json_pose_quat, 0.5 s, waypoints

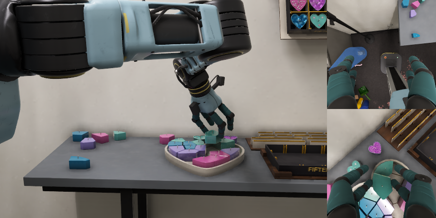R 628 -422 923, 39 -31 -87, -62 -79 0, 53, tips 19 -35 131, 19 35 131, -19 28 131, -19 -27 131. L 323 200 1214, 20 0 -98, 0 -100 0, 112, tips 19 66 131, 19 -66 131, -19 -66 131, -19 66 131. Base. Camera -357 -456 1197, 96 18 -22, 19 -98 -1
{"right": {"position": [0.628, -0.422, 0.923], "rotation": [0.085, 0.913, -0.316, 0.244], "gripper": 0.053, "thumb": [0.019, -0.035, 0.131], "index": [0.019, 0.035, 0.131], "middle": [-0.019, 0.028, 0.131], "ring": [-0.019, -0.027, 0.131]}, "left": {"position": [0.323, 0.200, 1.214], "rotation": [0.001, -0.995, 0.002, -0.099], "gripper": 0.112, "thumb": [0.019, 0.066, 0.131], "index": [0.019, -0.066, 0.131], "middle": [-0.019, -0.066, 0.131], "ring": [-0.019, 0.066, 0.131]}, "base": [0.000, 0.000, 0.000]}

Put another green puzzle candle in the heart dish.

{"right": {"position": [0.629, -0.422, 0.905], "rotation": [0.087, 0.910, -0.324, 0.244], "thumb": [0.019, -0.033, 0.131], "middle": [-0.019, 0.019, 0.129], "ring": [-0.019, -0.018, 0.130]}, "left": {"rotation": [0.000, -0.996, 0.002, -0.093]}, "base": [0.001, -0.001, 0.000]}
